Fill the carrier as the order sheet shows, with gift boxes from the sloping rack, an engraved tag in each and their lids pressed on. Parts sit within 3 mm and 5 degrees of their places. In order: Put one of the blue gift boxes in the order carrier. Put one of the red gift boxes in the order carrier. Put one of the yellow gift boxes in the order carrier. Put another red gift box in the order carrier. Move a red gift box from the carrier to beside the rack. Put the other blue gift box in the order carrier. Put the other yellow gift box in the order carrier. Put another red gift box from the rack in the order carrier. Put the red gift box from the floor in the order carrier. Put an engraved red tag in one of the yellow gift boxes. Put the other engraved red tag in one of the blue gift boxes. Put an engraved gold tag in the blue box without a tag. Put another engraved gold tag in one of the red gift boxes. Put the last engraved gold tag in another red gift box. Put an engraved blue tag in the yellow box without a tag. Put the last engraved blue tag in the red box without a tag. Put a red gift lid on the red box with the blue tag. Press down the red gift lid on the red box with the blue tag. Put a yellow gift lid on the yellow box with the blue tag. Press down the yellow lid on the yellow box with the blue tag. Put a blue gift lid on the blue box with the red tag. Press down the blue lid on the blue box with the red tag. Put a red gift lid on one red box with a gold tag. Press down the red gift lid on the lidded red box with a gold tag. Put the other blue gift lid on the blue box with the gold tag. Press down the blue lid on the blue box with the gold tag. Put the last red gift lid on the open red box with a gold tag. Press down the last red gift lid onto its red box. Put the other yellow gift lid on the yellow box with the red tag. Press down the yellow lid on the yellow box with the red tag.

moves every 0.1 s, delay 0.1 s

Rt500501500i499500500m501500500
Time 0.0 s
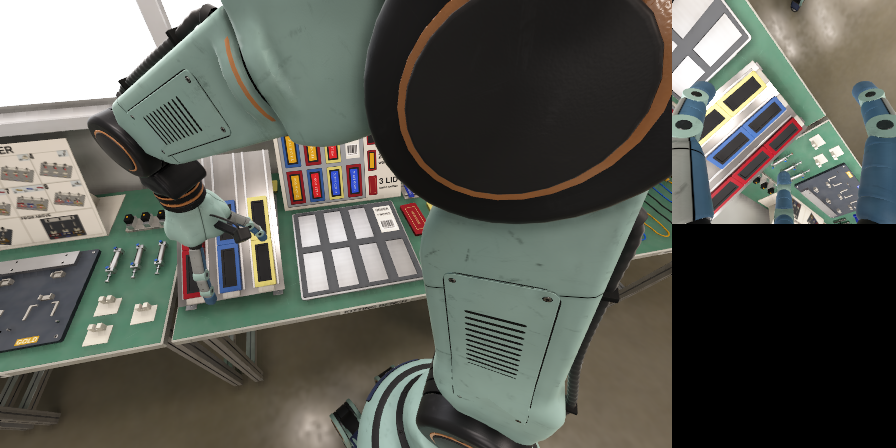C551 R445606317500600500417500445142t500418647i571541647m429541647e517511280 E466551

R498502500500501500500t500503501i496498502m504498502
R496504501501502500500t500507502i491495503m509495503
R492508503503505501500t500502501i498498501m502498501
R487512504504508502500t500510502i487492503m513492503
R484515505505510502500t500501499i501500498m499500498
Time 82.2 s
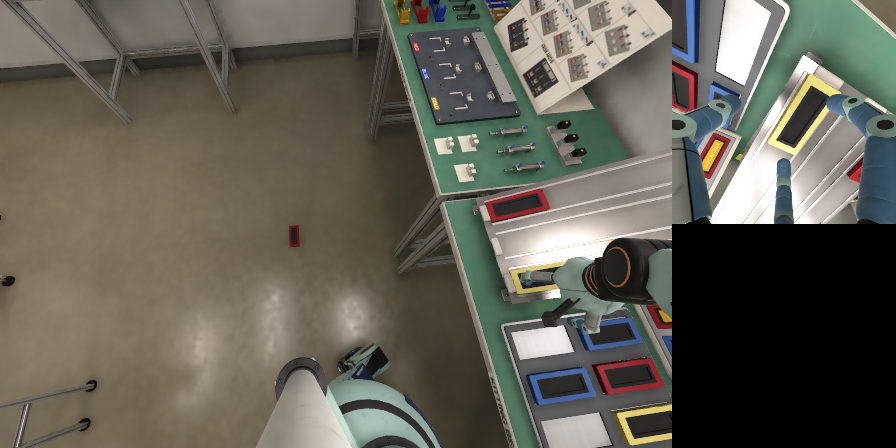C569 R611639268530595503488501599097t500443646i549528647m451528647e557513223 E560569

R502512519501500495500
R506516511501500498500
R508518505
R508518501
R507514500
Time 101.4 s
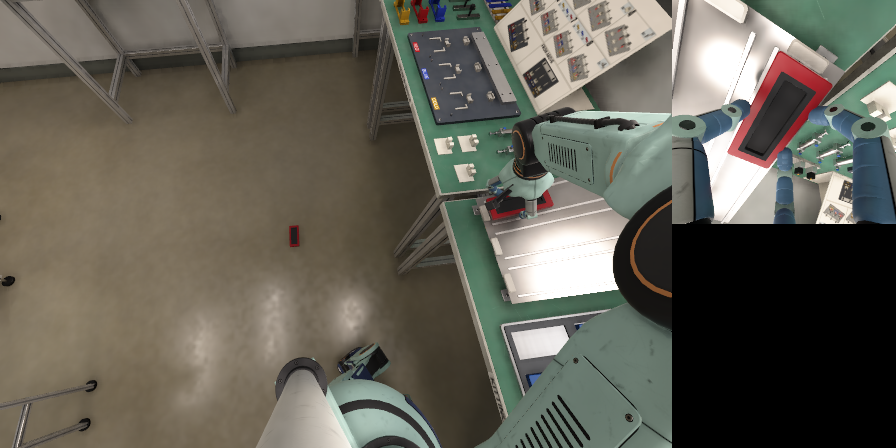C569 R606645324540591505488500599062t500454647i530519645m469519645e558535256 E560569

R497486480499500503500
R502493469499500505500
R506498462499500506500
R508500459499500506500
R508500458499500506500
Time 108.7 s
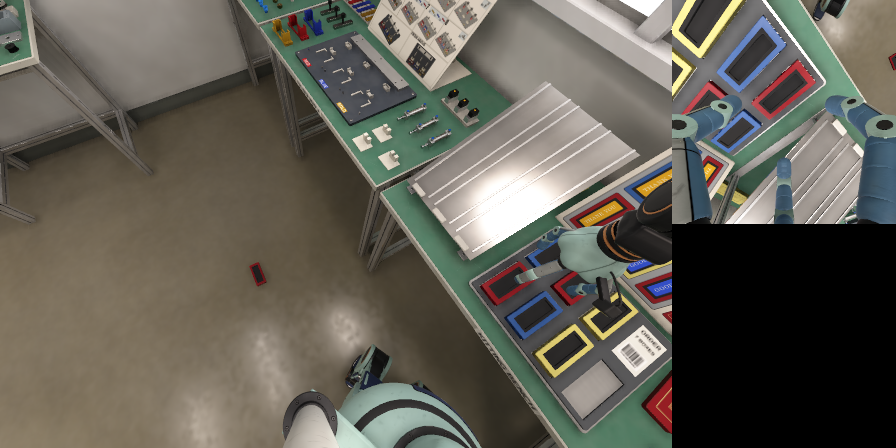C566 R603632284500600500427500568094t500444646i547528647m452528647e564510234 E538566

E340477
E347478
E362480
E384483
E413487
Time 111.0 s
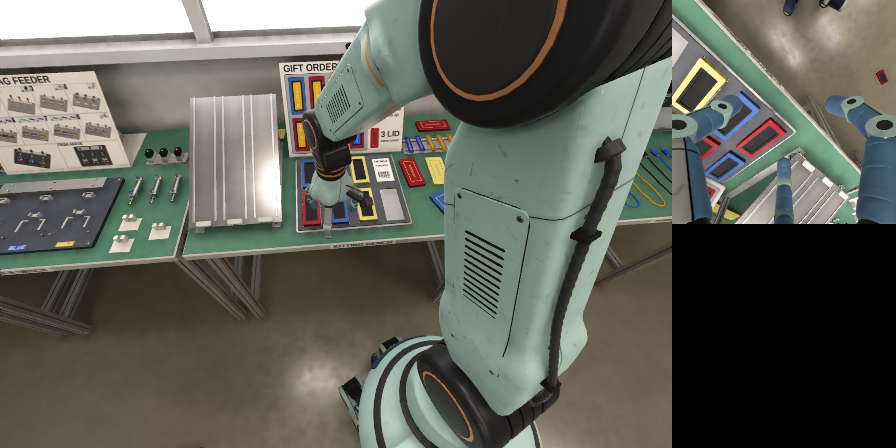C556 R496635348500600500408500461094t500444646i547528647m452528647e526513292 E472556

B450500500
B460500500
B472500500
B485500500
B496500501
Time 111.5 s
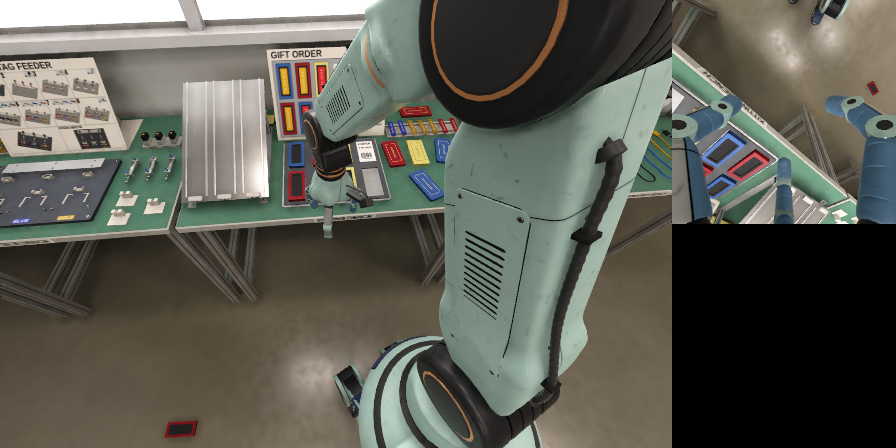C556 R496635348500600500408500461094t500444646i547528647m452528647e525513292 E472556

B501500506
B501500515
B500500524
B499500532
B499500540
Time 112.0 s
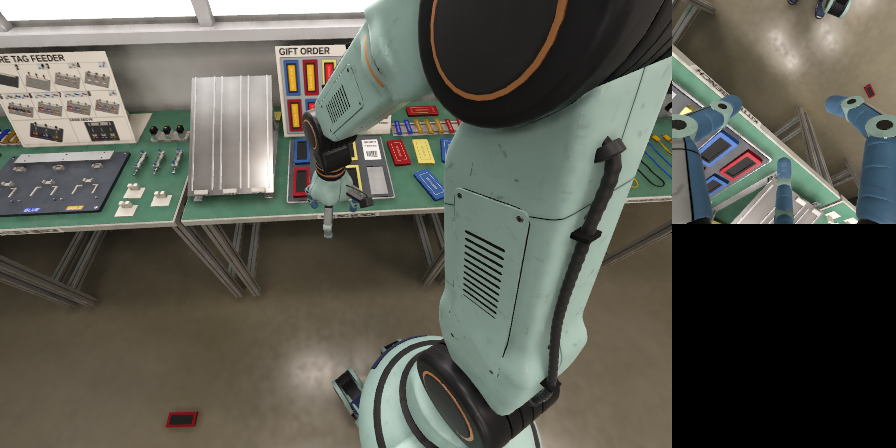C557 R496635347500600500408500461094t500444646i547528647m452528647e526513291 E472556

B500500547
B500500553
B500500560
B500500565
B500500570
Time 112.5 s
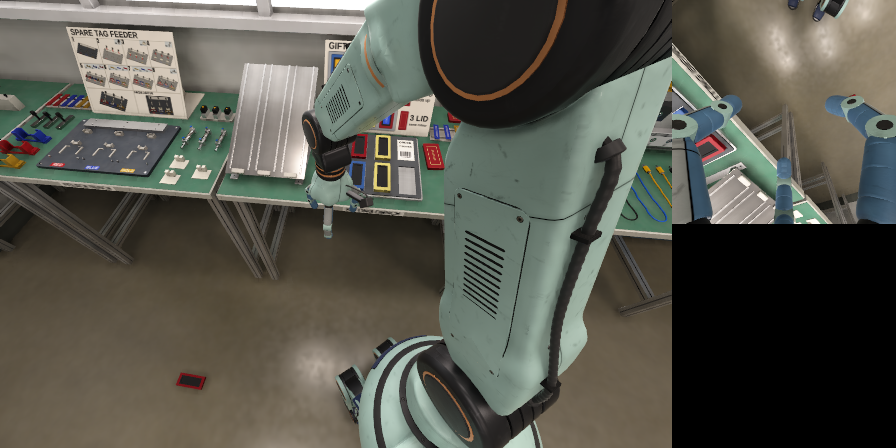C556 R496635347501600500408501461094t500444646i547528647m452528647e526513292 E472556

B500500575
B500500577
B500500581
B500500581
B500500582
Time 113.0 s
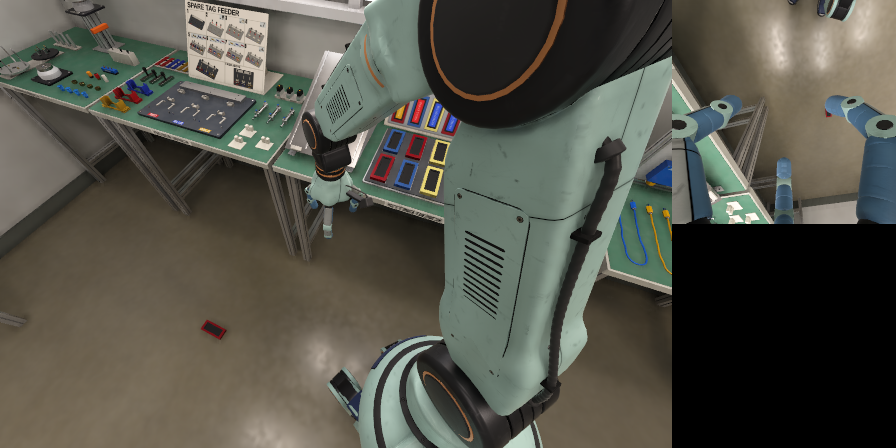C556 R496635348501600500408501461094t500444646i547528647m452528647e526513292 E472556

B500500581
B500500580
B500500579
B500500575
B500500573
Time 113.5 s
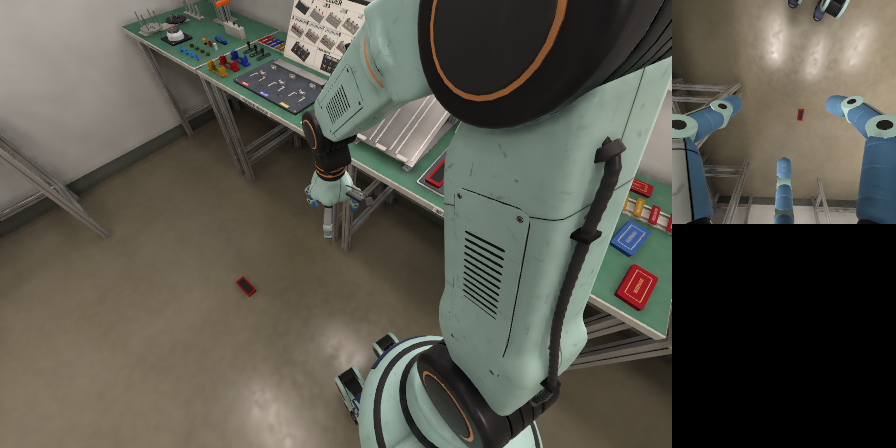C556 R496635348501600500408501461094t500444646i547528647m452528647e526513292 E472556

B500500569
B500500563
B500500557
B500500550
B500500544
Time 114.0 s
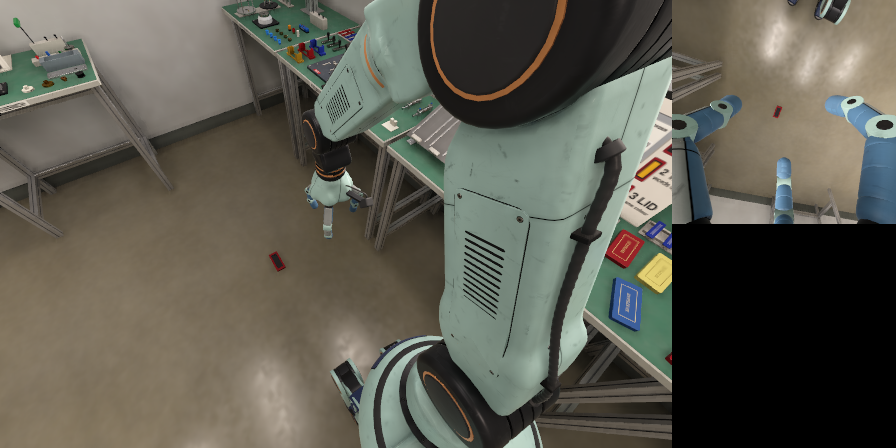C556 R496635348501600500408501461094t500444646i547528647m452528647e526513292 E472556

B500500537
B500500529
B500500520
B500500511
B501500504
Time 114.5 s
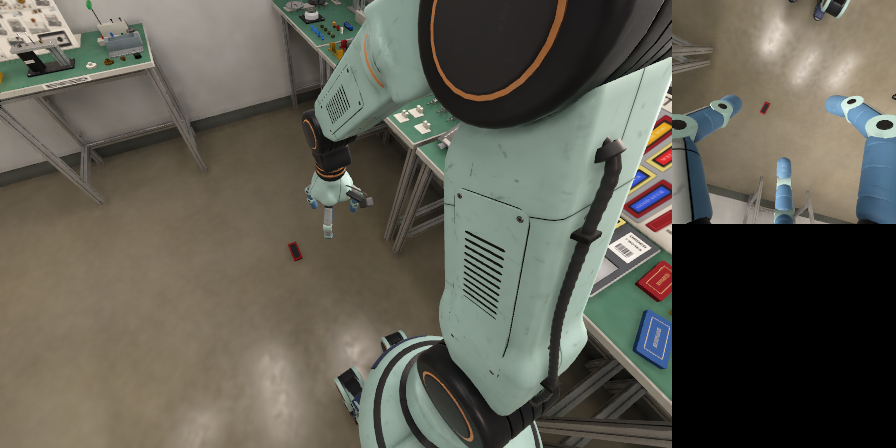C556 R496635348501600500408501461094t500444646i547528647m452528647e526513292 E472556

B505500500
B513500500
B521500500
B529500500
B536500500
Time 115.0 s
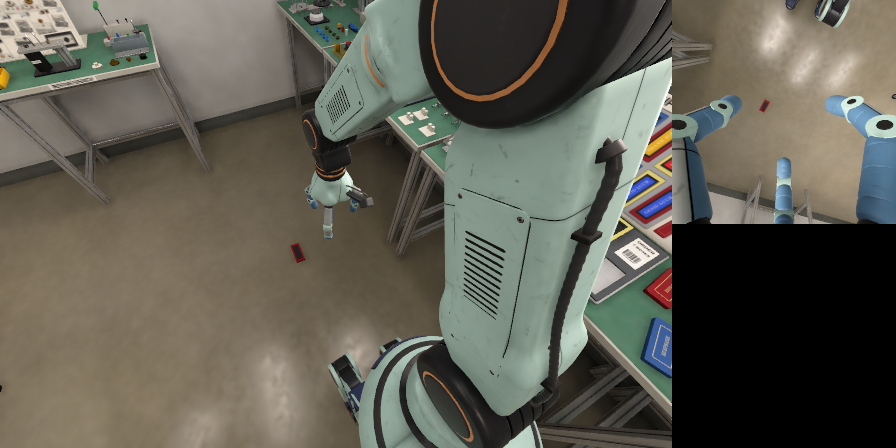C556 R496635348500600500408500461094t500444646i547528647m452528647e525513292 E472556

B543500500
B550500500
B556500500
B560500500
B564500500
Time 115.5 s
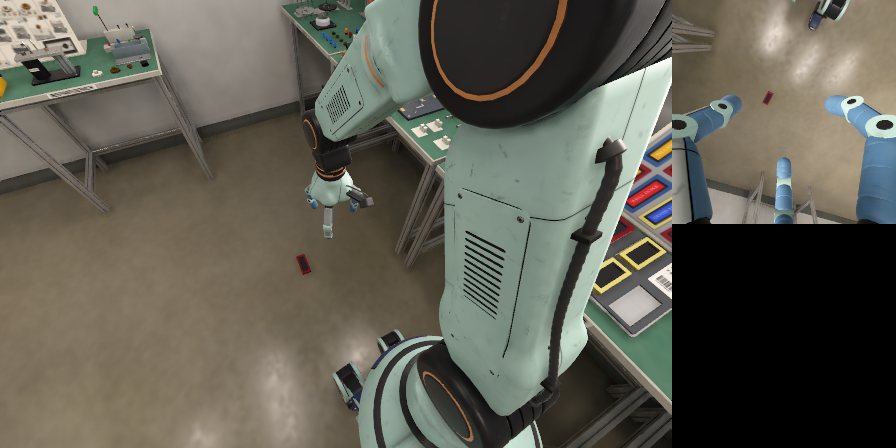C556 R496635348500600500408500461094t500444646i547528647m452528647e526513292 E472556

B566500500
B568500500
B570500500
B571500500
B570500500
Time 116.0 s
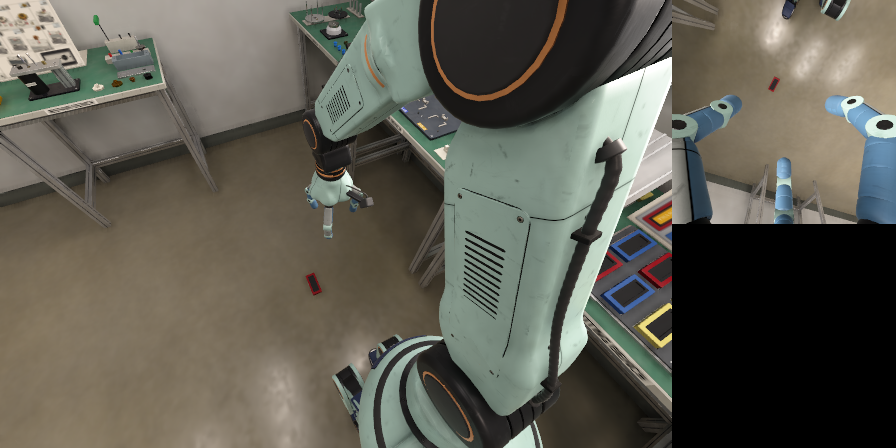C556 R496635348500600500408500461094t500444646i547528647m452528647e526513292 E472556

B568500500
B566500500
B563500500
B558500500
B554500500
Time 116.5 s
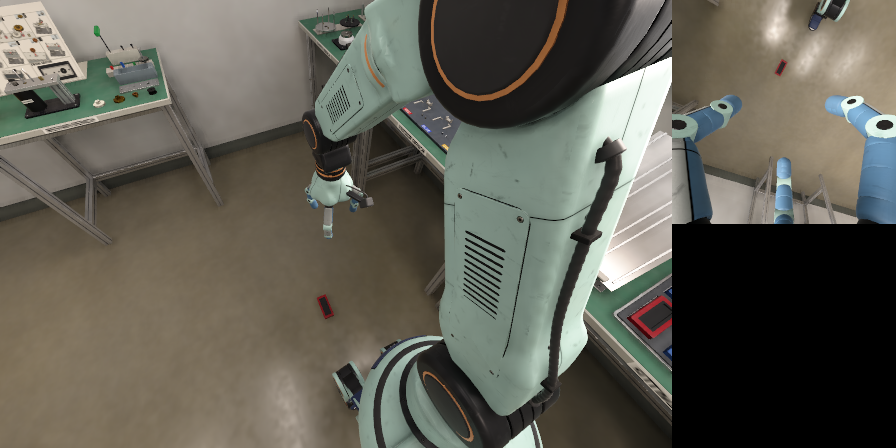C557 R496635347500600500408500461094t500444646i547528647m452528647e526513291 E472556

B548500500
B542500500
B535500500
B528500500
B520500500
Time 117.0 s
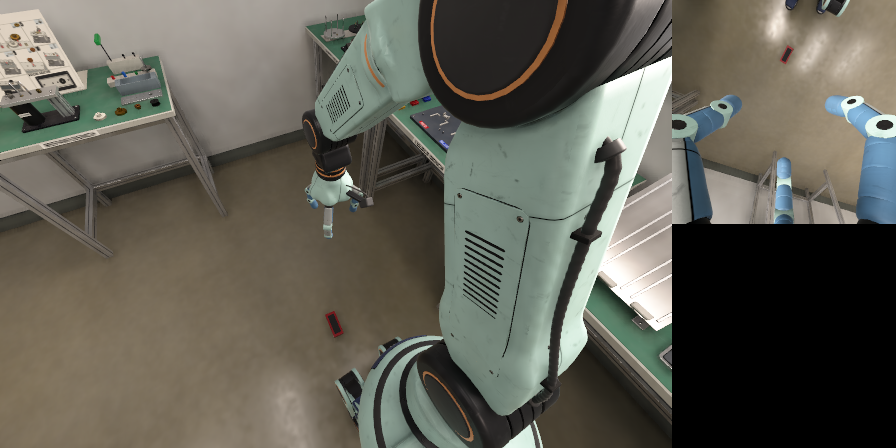C557 R496635347500600500408500461094t500444646i547528647m452528647e526513291 E472556

B512500500
hold
hold
hold
hold
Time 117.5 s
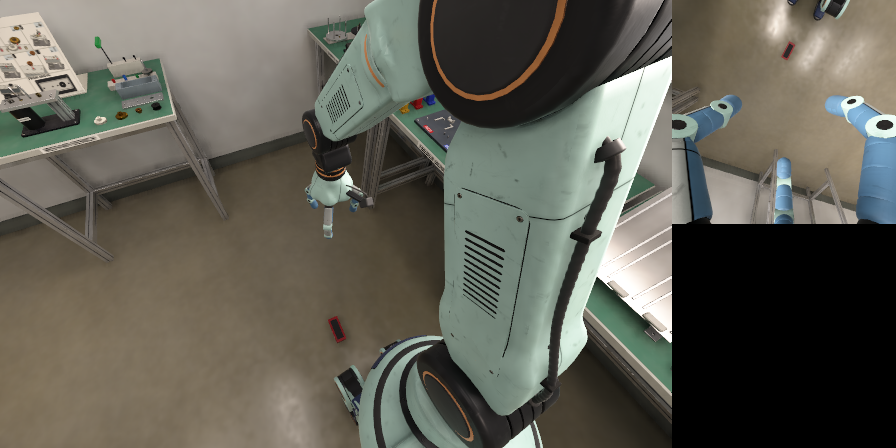C556 R496635348500600500408500461094t500444646i547528647m452528647e526513292 E472556

hold
hold
R500503499
R501508499e500508499
R501513499e501515498
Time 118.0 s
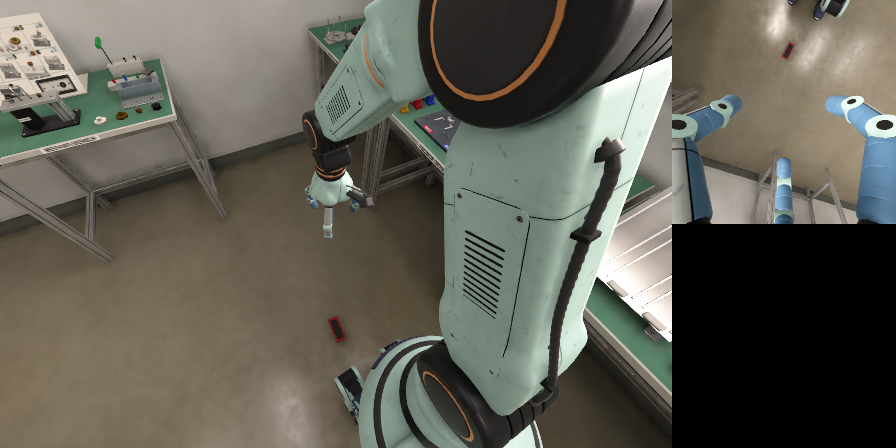C556 R496636347500600500408500461094t500444646i547528647m452528647e525513292 E472556

R501516499e502520497
R500517500500500500500e501521498
R499522501e500523500
R499525501e499524501
R500524500e500523500
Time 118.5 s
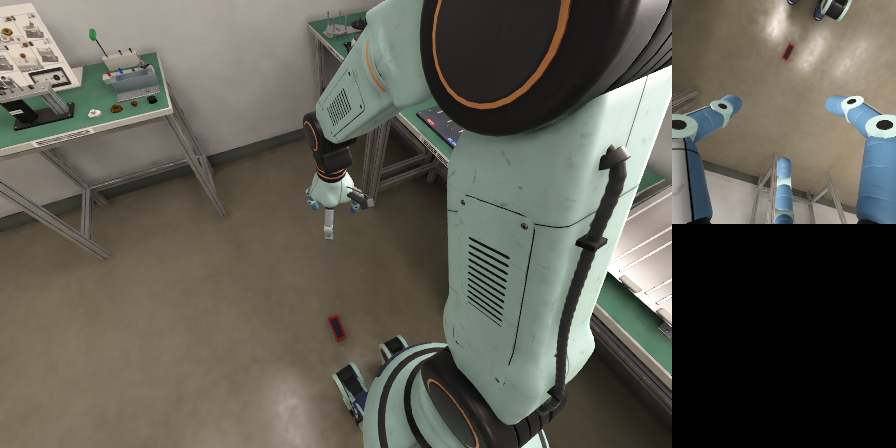C556 R496636347501600500408500461094t500444646i547528647m452528647e526514291 E472556

R500520500e501521499
R500519500e501520499
R500520500e500520500
R500521501e500520501
R500519501e500519500
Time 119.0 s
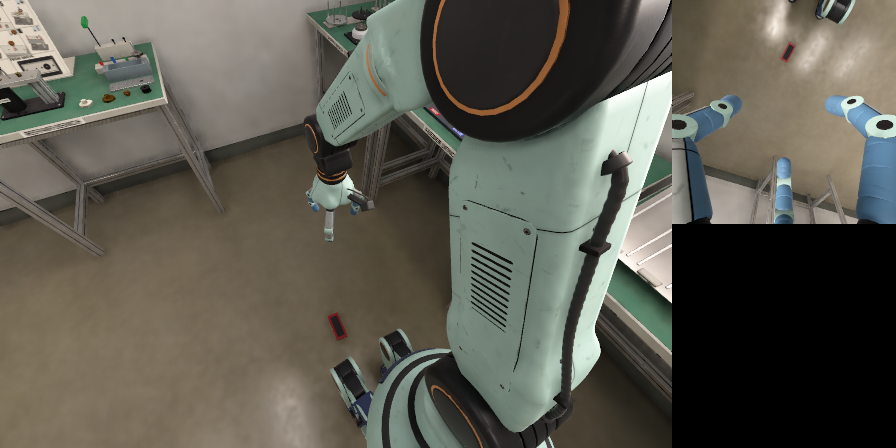C556 R497637346501600500408500461094t500444646i547528647m452528647e526514291 E472556

R500521500e500520501
R499520500e500519500
R499522500e499520501
R500520501e500520501
R500520501e500520500
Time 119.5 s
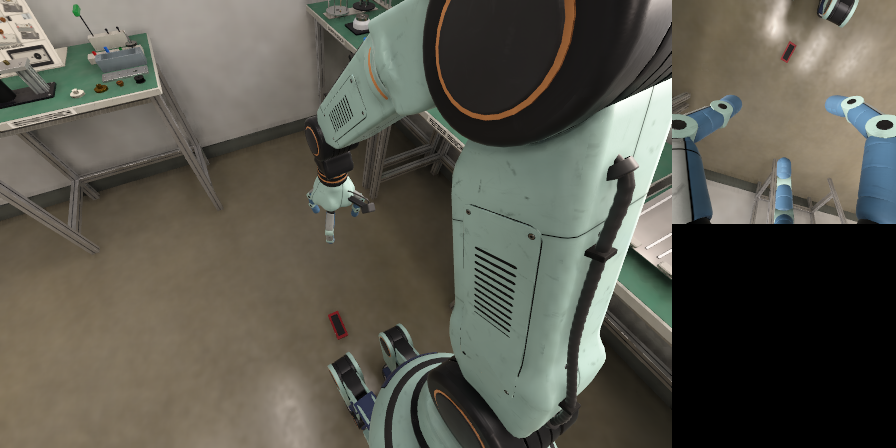C556 R497637345501600500408500461094t500444646i547528647m452528647e527515290 E472556

R500520500e500520500
R500521500e500520500
R500521501e500521501
R500521501e500521501
R500521500e500521500
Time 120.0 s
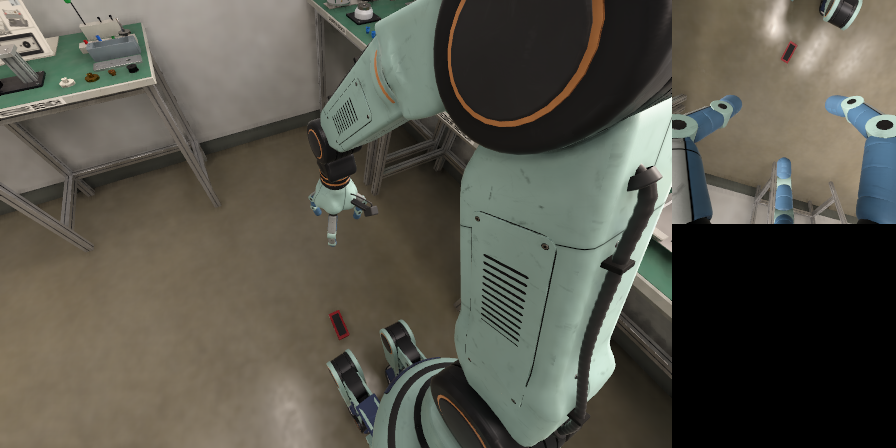C556 R498637343501600500408500461094t500444646i547528647m452528647e528514288 E472556

R500521500e500521500
R499520500e500520500
R499518500e500519499
R500520500e500520500
R501520500e500519500
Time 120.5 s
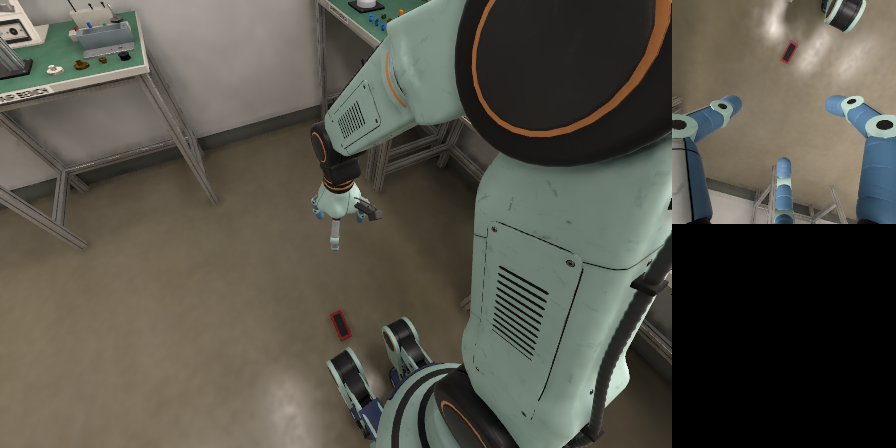C556 R500635339501600500408500461094t500444646i547528647m452528647e530513284 E472556

R500519500e500518500
R500517500e500517499
R500515499e501516498
R500511499e501511498
R500507500
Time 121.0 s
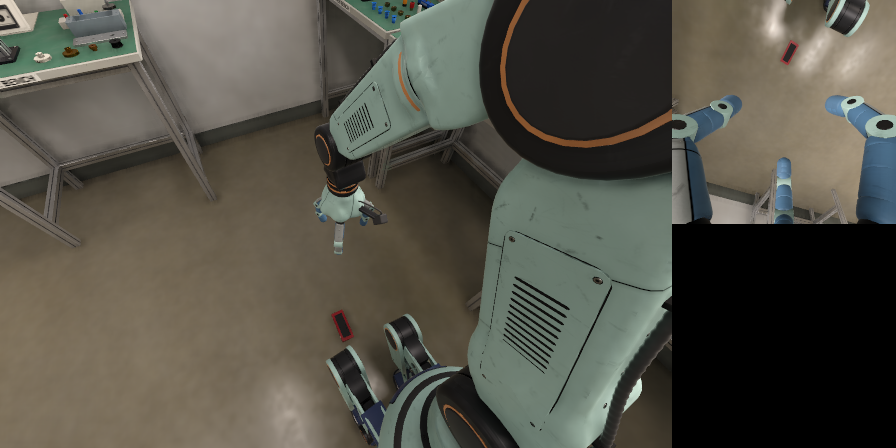C556 R502634336501600500408500461094t500444646i547528647m452528647e531511281 E472556

R501504500
hold
hold
hold
B495500500
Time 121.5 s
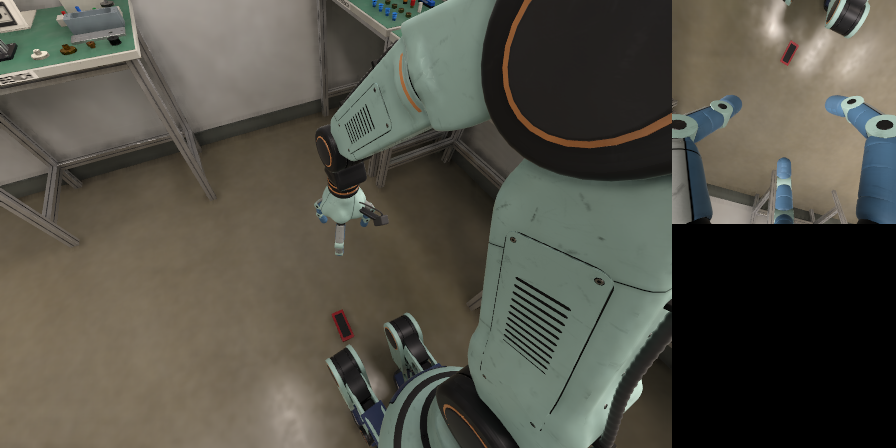C556 R502634336501600500408500461094t500444646i547528647m452528647e531511281 E472556

B484500500
B475500500
B476500500
B487500500
hold
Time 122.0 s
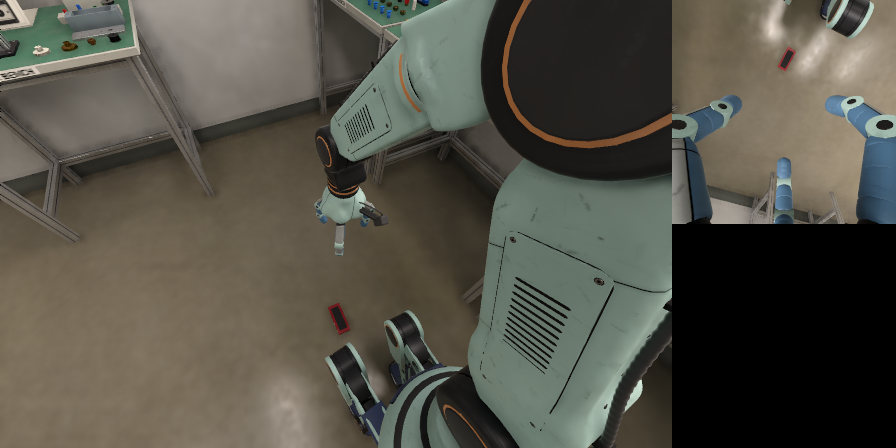C556 R502634336500600500408500461094t500444646i547528647m452528647e531512283 E472556

R499501502500500500500
hold
hold
hold
R499504501
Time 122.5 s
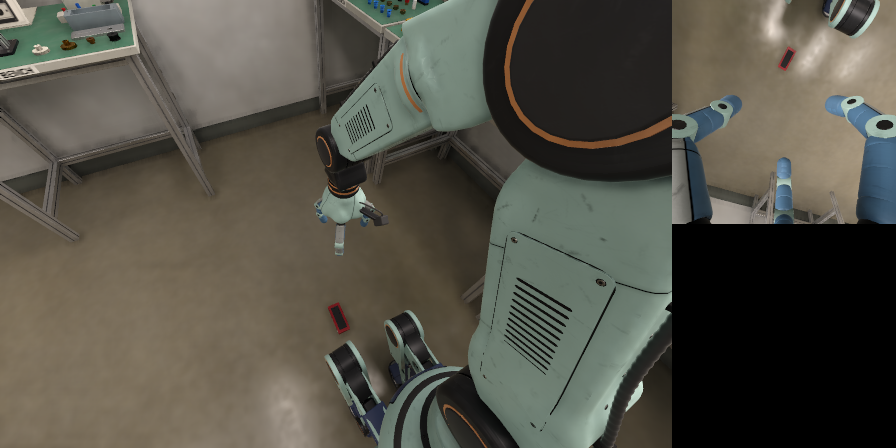C556 R502634336500600500408500461094t500444646i547528647m452528647e531511281 E472556

R498510501i501500500
R496520503
R495530505m499500500
R494540507
R493547508t500499500i501501500m499501500
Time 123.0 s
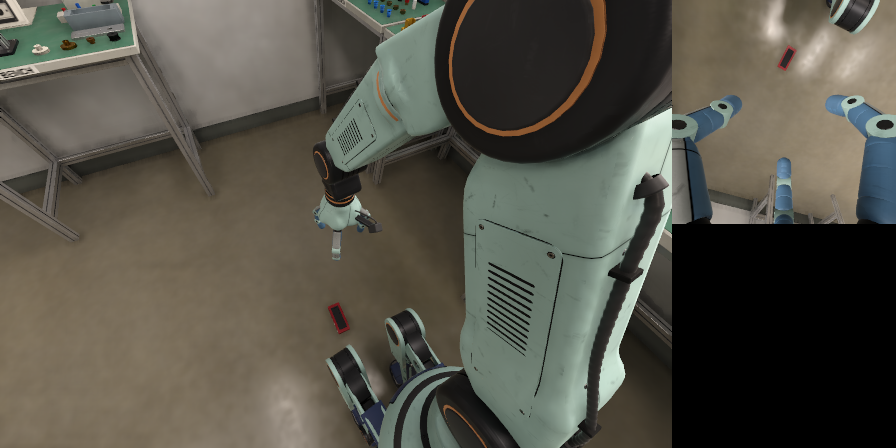C556 R500645338501600500408500461095t500444646i548528647m452528647e528515287 E472556

R491549509
R490549510m499501500
R490550510
R490550510t500499500i501500500
R490550509501499501500m499500500
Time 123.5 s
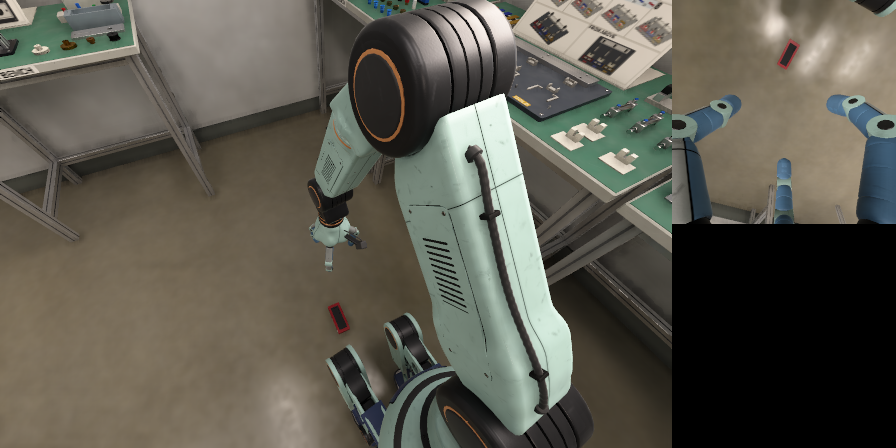C556 R495672343501600499408501461097t500444646i549528647m451528647e517531306 E472556

R490551508i501501500
R491551507
R492550506t500499500i501501500m499501500
R494549506
R496551506
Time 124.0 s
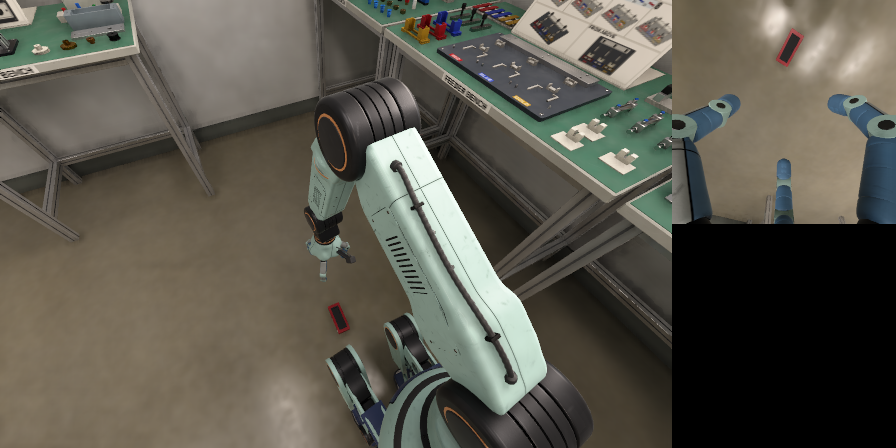C556 R491700347500600500408500460099t500443646i550529647m450529647e507553320 E472556

R498551506
R498551505
R499551502
R500553501
R501552501
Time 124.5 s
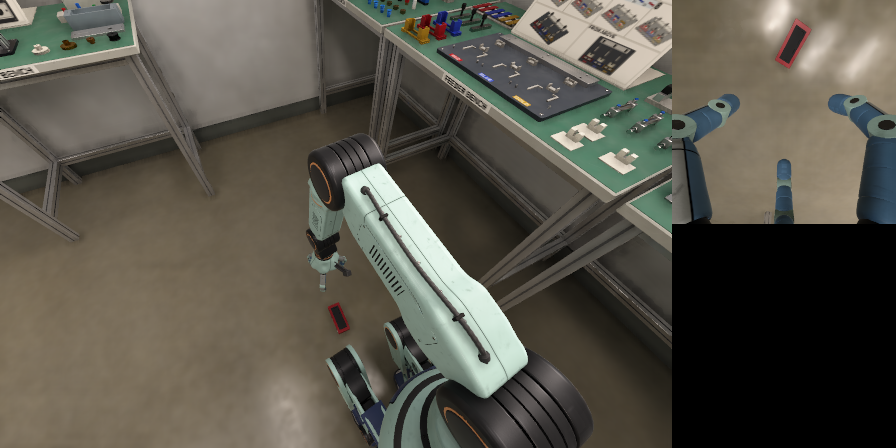C556 R489728349500600500408500460099t500442646i550529647m450529647e503579328 E472556

R500550501
R500549500
R500550499
R502549496
R503546493
